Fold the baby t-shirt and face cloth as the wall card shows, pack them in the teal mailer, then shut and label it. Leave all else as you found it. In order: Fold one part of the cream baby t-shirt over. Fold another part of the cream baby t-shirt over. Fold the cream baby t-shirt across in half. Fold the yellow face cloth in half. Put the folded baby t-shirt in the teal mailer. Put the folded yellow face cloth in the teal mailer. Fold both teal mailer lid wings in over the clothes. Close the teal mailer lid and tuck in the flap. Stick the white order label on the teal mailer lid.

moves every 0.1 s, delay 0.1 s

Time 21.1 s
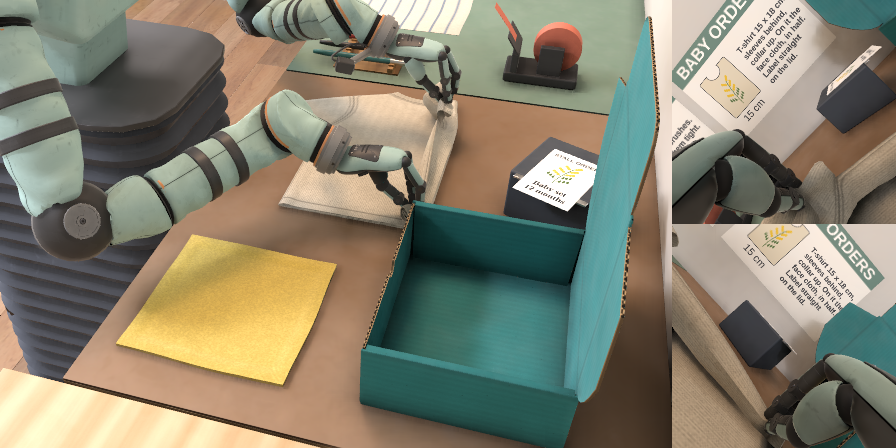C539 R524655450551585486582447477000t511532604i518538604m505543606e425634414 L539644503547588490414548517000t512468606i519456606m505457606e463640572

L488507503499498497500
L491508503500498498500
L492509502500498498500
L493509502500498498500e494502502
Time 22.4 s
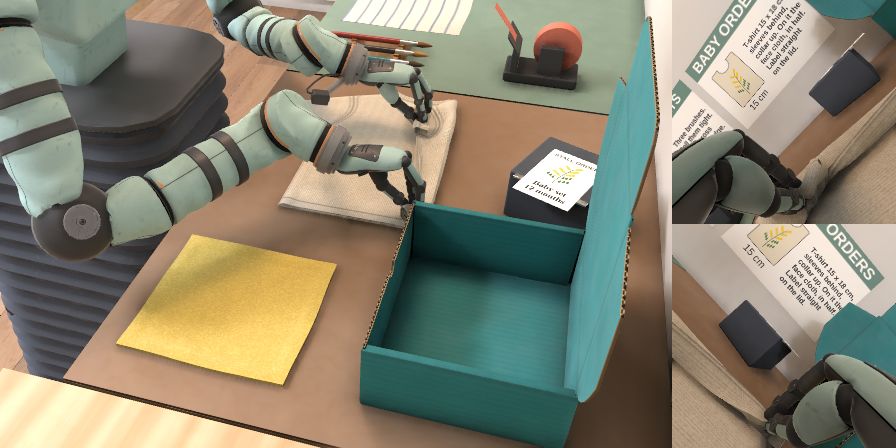C539 R524654450551585486582447477000t511532604i518538604m505543606e425634414 L531654505552585493416553511000t512468606i519456606m505457606e452643575

R498498501502500505500t503514493i499497497m499500497 L498498501500500505500t503484492i498508496m499500497
R498497501502500506500t502494500i500514502m499510499 L498498501501500506500t501507499i499489500m500489500
R498497500502500507500t502486501i500519502m499514500 L498498501502500507500t501516499i500482499m501485500
R498498500502500508500t503484501i500518500m499515500 L497497501501500508500t502519500i500481499m501485500
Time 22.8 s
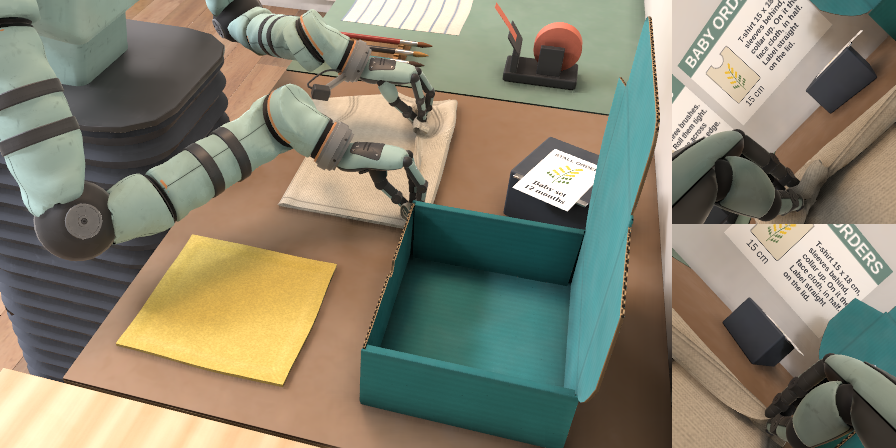C539 R524654451547587487584452476000t511533604i518540604m505545605e426634415 L530654505548587493413548511000t511468605i518455606m502455605e452644574

R497498501502500509500i500513500 L497497501501500509500t501513500i500488499m500489500
R497497501502500509500t500496500i500506500m499504500 L497497501502500509500t500505500i500496500
R497497501503500509500i500502500e508497501 L496498501502500509500e507498494
R496497502503500509500 L496498501501500509500e510497497
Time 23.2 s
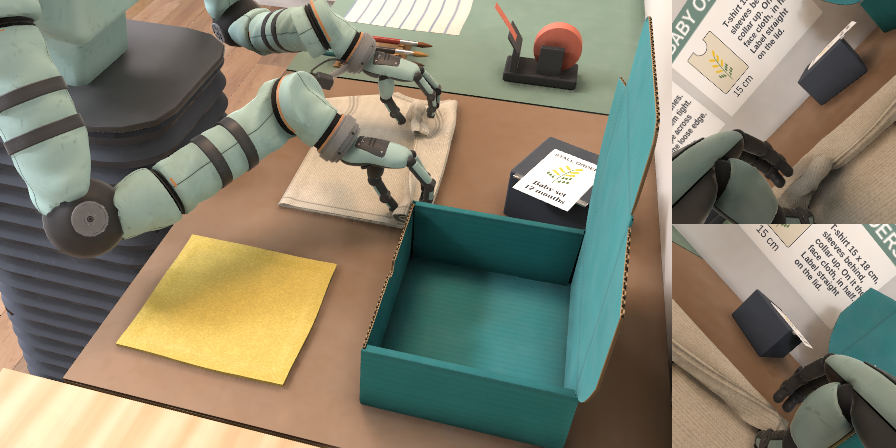C539 R523654451534594491590465475030t513518604i518561605m504561605e428634416 L529653506535594495407535513034t513484605i518437605m503438605e452644570

R496497501502500508500 L496497502501500509500e508498496
R495498502502500508500 L494498503501500508500e505499495
R493499502502500508500 L492498502501500508500e503499495
R491499503502500507500 L490498502502499508500e502499494
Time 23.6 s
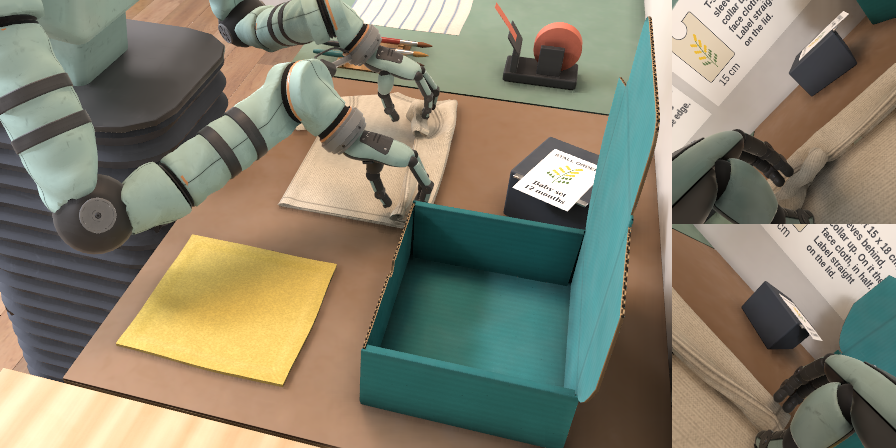C539 R521654451521598494594478474030t513518605i518560605m503560605e431633417 L527653506522598496403522513035t513484605i518437605m503437605e455643568

R489498504502500507500 L489499503502499508500e500500495
R487498503502500508500 L487500504501498507500e500501497
R486499504502500507500 L486499504501498507500e501500500
R485499505502500505500 L485499504501498506500e501499502
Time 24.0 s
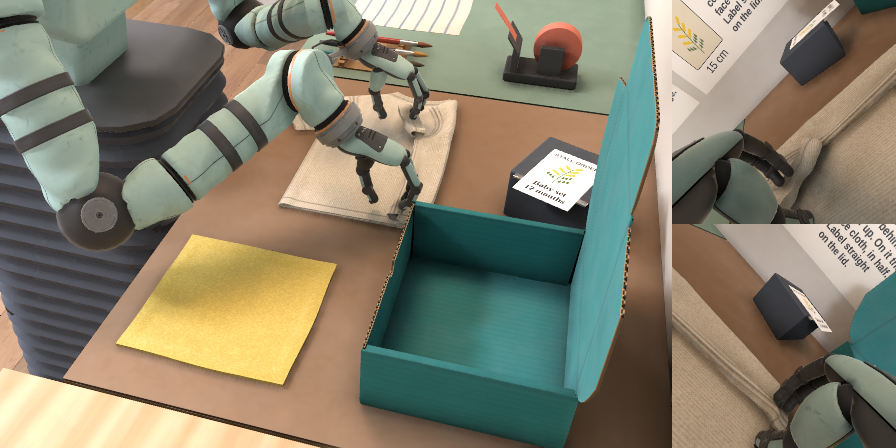C539 R516654453510599497596490473029t513518605i518560605m503560605e430635419 L521654507510599498401511512035t513484605i518437605m503437605e455643567

R484498505501500504500 L484498504501498505500e500500504
R481497505501500504500 L481497505e498501505
R480495506501500503500 L479495506500499503500e494502506
R478494507500500502500 L476493507500498503500e489503502
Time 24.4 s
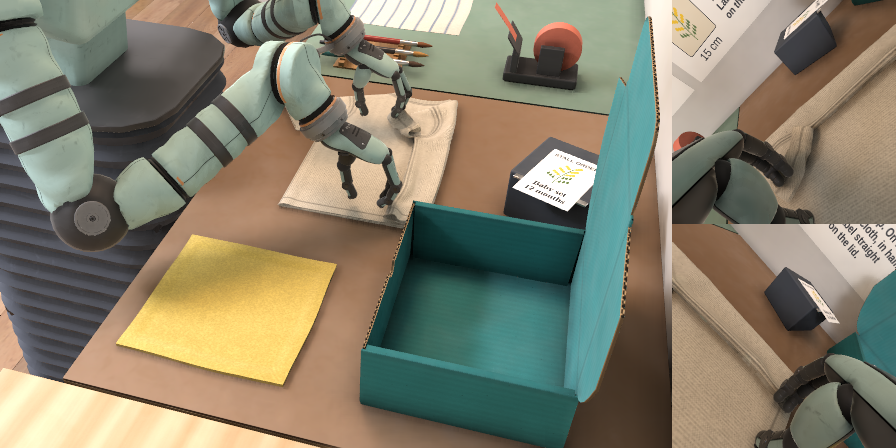C539 R508654455503600500596497473029t513518605i518560605m503560605e427637421 L514653509503600500401503509035t513484605i518437605m503437605e455643569

R476493508500500502500 L474492507e487503501
R476493507 L475493506500499501500e488503503
R478494506 L477495506500498501500e486503502
R480497506 L479497506e484503501
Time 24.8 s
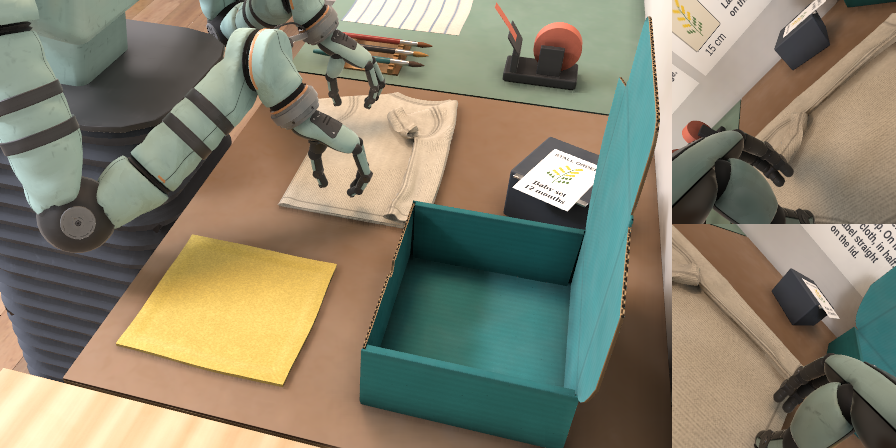C539 R498651458501600500596499473029t513518605i518560605m503560605e421640424 L503651512501600499400501507035t513484605i518437605m503437605e449645571

R482499506 L479499505501499501500e484502502
R483501505500500501500 L480501505501499501500
R483501505 L481502505500498500500
R484501505 L483502505
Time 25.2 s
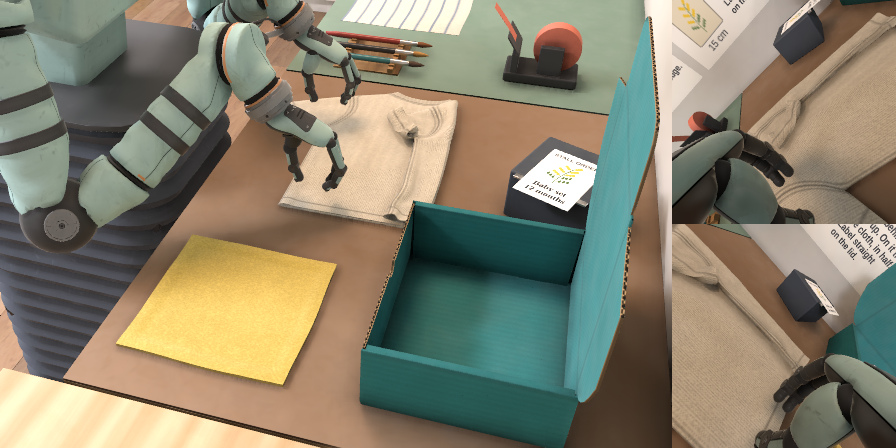C539 R490651460500600500596500473029t513518605i518560605m503560605e415642426 L494651514500600500400500505035t513484605i518437605m503437605e442646572

R486501504 L484502505
R489501503 L487502504500499500500
R492500503 L491501503
R496499502 L494500501
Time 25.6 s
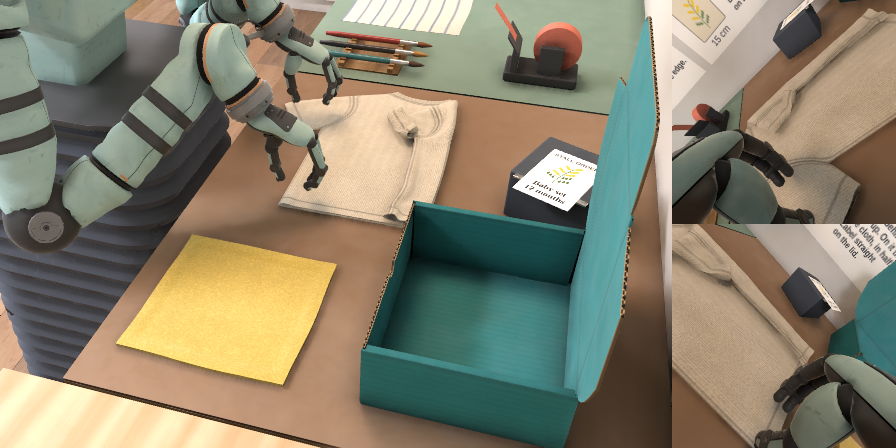C539 R484652461500600500596500473029t513518605i518560605m503560605e410643427 L487652516501600499400501503035t513484605i518437605m503437605e436646575

hold
R499499500
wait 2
L499498501
R499500501 L498499501500499500500
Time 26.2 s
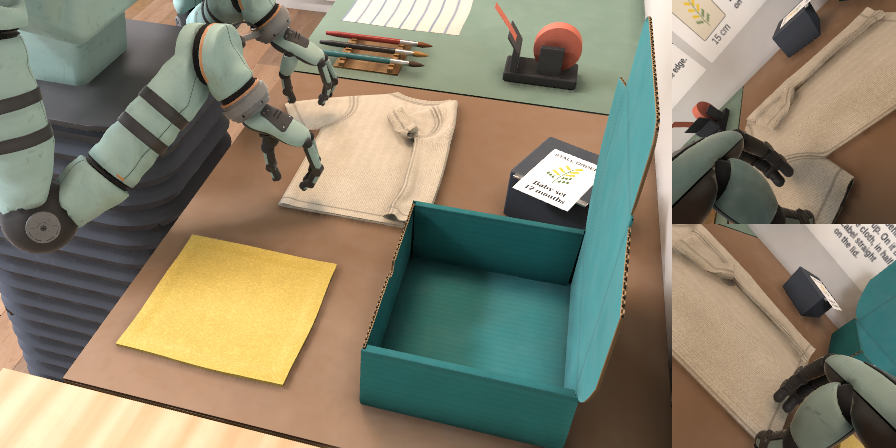C539 R483652462500600500596500473029t513518605i518560605m503560605e409643427 L486652516500600499400500503035t513484605i518437605m503437605e435646575

R499501501 L496501501500498500500
R500502500 L493503501500497500500
R500504500 L492504501500496500500
R499504500 L492504501500497500500
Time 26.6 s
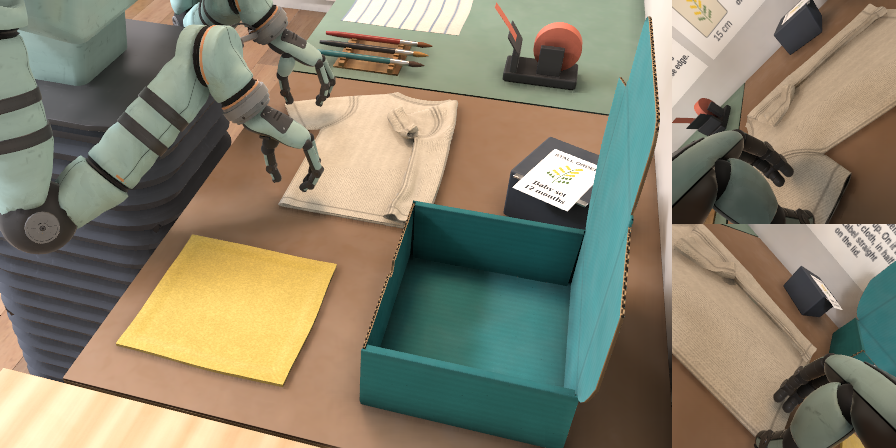C539 R483653462500600500596500473029t513518605i518560605m503560605e409643427 L485653516500600499400500500035t513484605i518437605m503437605e433646575

R499504500 L494504501500498500500
R499504500 L496504500500498500500e500500502
R499504500 L498504500e502500503
R499503500 L499504501e502499503
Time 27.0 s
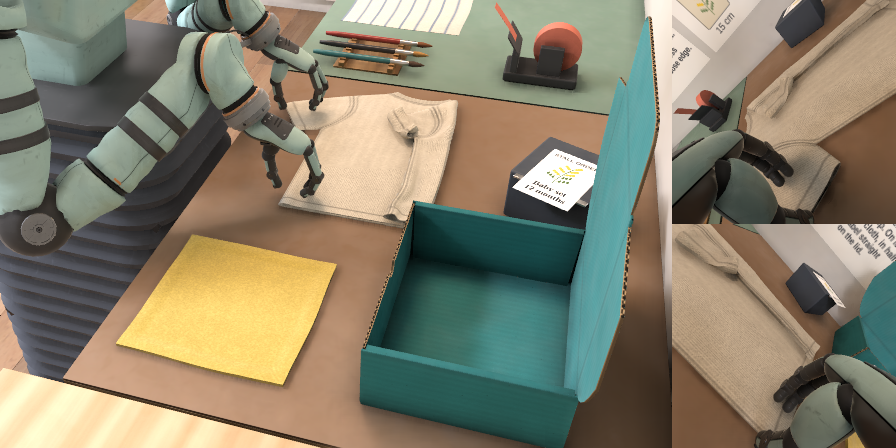C539 R483656462500600500596500473029t513518605i518560605m503560605e408643425 L482656517500600499400500496035t513484605i518437605m503437605e431646576

R499502501e501498495 L499503501e502499503
R499502501 L499502500e502499503
R500502500 L499502500
R500501500
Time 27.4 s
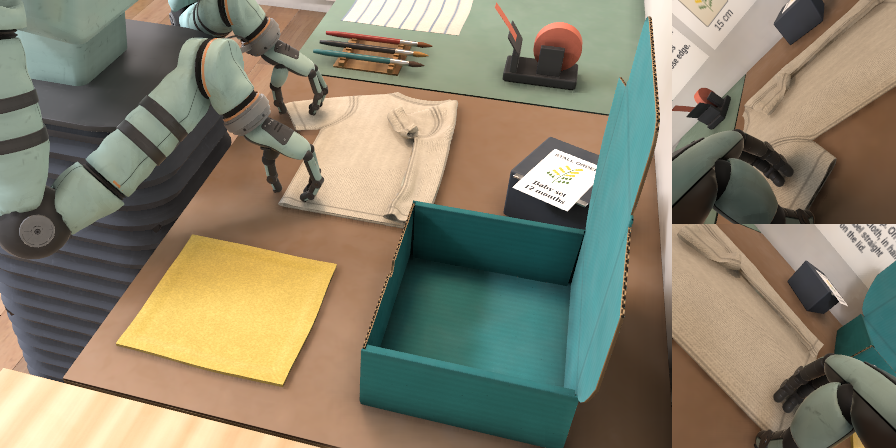C539 R483658462500600500596500473029t513518605i518560605m503560605e408642424 L482658517500600500400500496035t513484605i518437605m503437605e432646578

hold
hold
R500500500t500506500i500496501m500496501 L501499500t500494500i500505500m500505500
R501500500 L502499500
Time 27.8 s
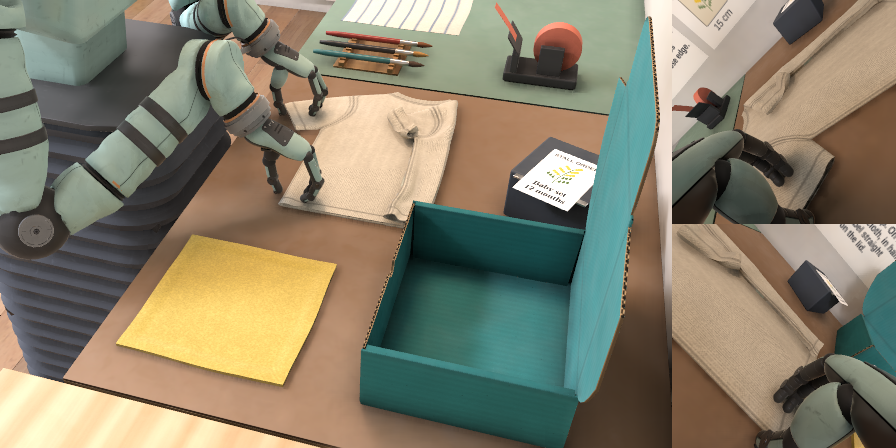C539 R483658462500600500596500473029t513518605i518560605m503560605e408642423 L482658517500600500400500496035t513484605i518437605m503437605e432645578

R503500499i500495500m500496500 L503499500t500494500i500505500m500505500
R503501499t500504500i500493500m500495500 L504499500t500495500i500505500m500505500
R503501499t500504500i500494500m500495500 L504499501t500495500i500505500m500505500
R504500499t500504500i500495500m500496500 L504499501t500496500i500505500m500505500
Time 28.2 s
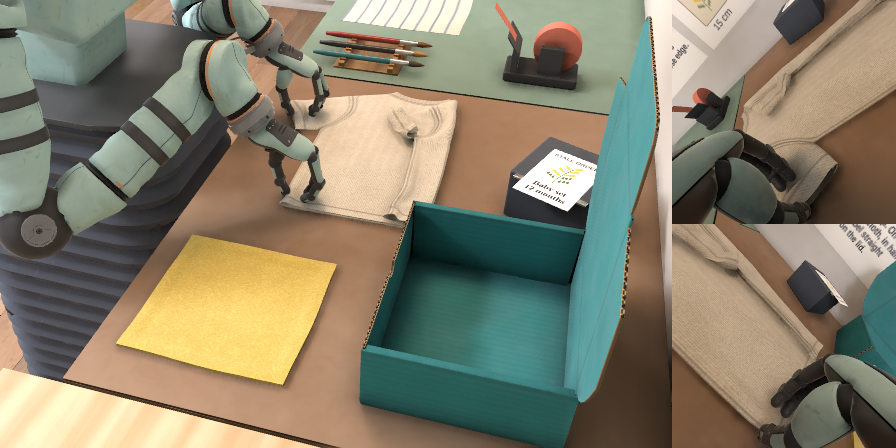C539 R485658461500600500596500473016t513525605i518553606m503553605e409642423 L484658517500600499400500496020t513477605i518444605m503444605e433645578

R503501499t500505500i500494500m500495500 L505499500t500495500i500505500m500505500
R503501499t500505500i500495500m500496500 L504499500t500495500i500505500m500504500
R502500499t499505500i500495500m500496500 L503499500t500495500i500505500m500504500
R501500500t499505500i500495500m500496501 L502499500t500495499i500505500m500504500
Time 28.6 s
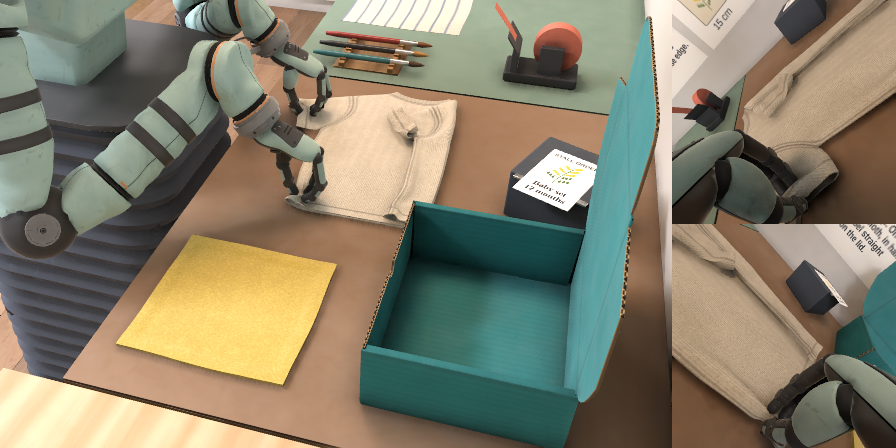C539 R487658461500600500596500473004t513530605i518546605m503547605e410642423 L486658517500600500400500496008t513472605i518451605m503450605e434645578

R501500500t500506499i500495499m500496500 Lt500494499i500505500m500504500
Rt500506500i500494499m500495500 Lt500495500i500505500m500504500
Rt500504499m500495500 Li500505499m500504500
Rt500503499i500499500m500495500 Lt499494500i500506499m500505500
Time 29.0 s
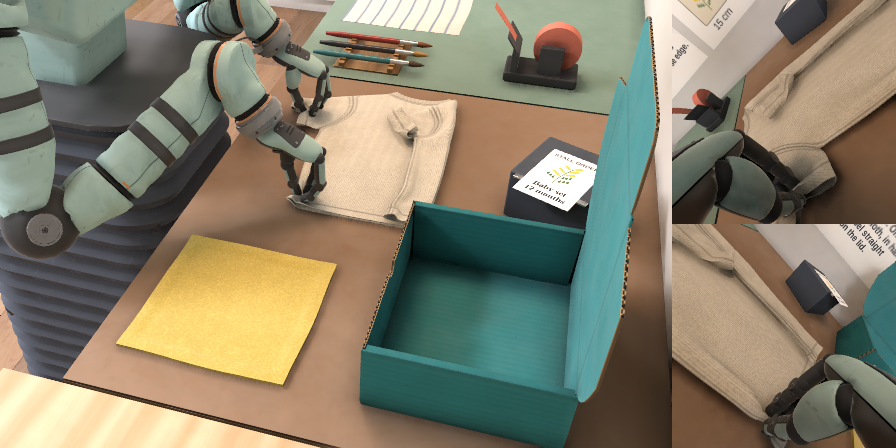C539 R487658461500600500596500473000t512531606i518543606m503543605e411642423 L487658517500600500400500496001t513469605i518455606m503454605e435645578

Rt501512497i499494498m500498499 Lt499492499i500506498m500505500
Rt502525491i498487494m501495497 Lt500497499i500506498m500506500
Rt504535483i497480489m501492494 Lt500489496m500503498
Rt505537480i497477487m501490494 Lt502476491i498513495m501507496
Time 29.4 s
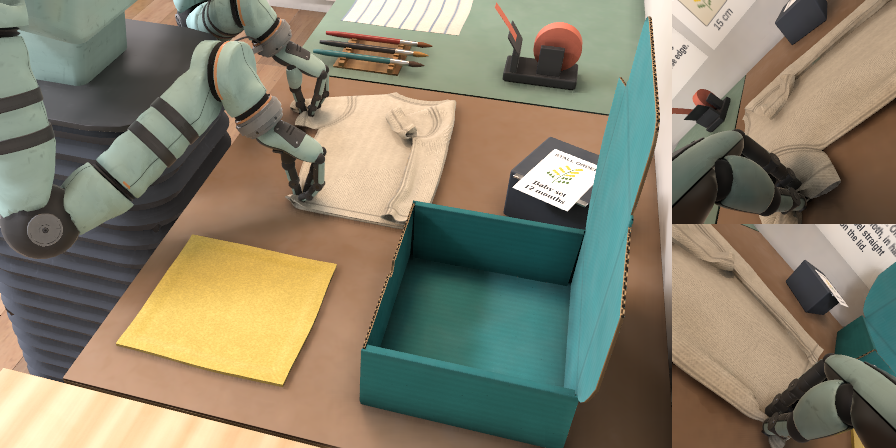C539 R487658461500600500596500473000t512532606i518543606m504541605e411642423 L487658517500600500400500496000t513469606i519457606m503458606e435646577

Lt504465483i497520490m501510493
Lt504462480i496522488m501511493
hold
Rm500496497 Li497523488
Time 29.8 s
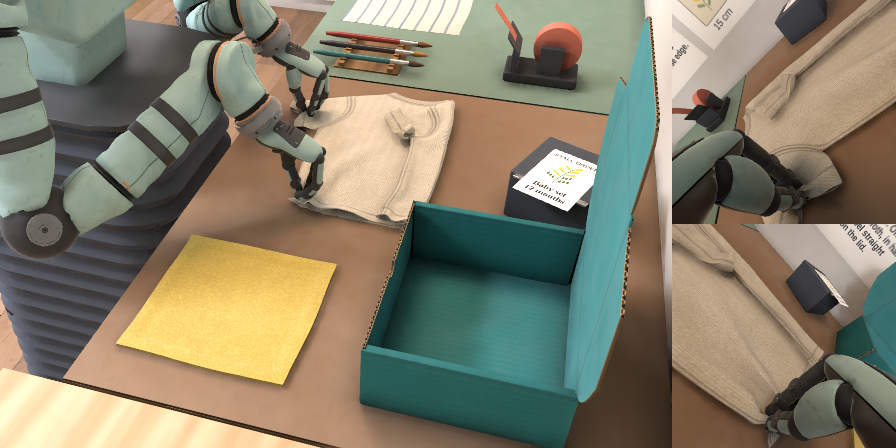C539 R487658461500600500596500473000t511537604i518540605m504537603e411642423 L486658517500600499400500496000t513467606i519457606m506458606e435646577

R499500500t506530483i498484491
hold
Le512498506
Ri497483490 Le530495514
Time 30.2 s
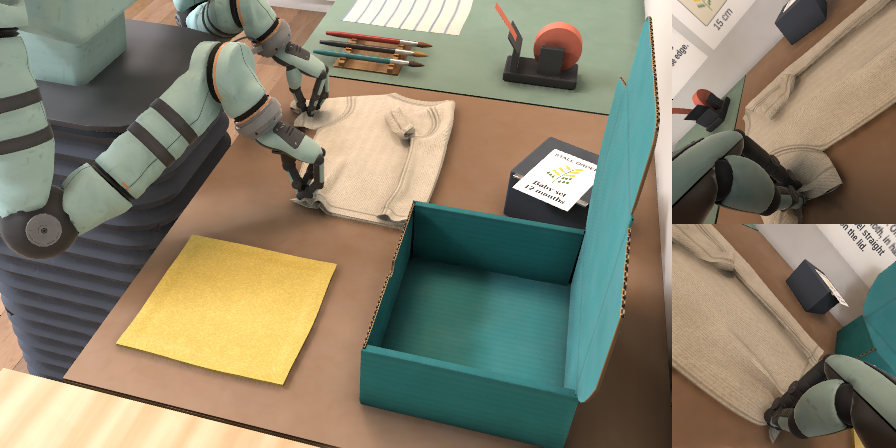C539 R487658461500600500596500473000t512539604i518537604m506538603e411642423 L486658517500600499400500496000t513467606i518457606m505458606e435645577

Le541490517
Le544487516
Le546484514
Le546481511
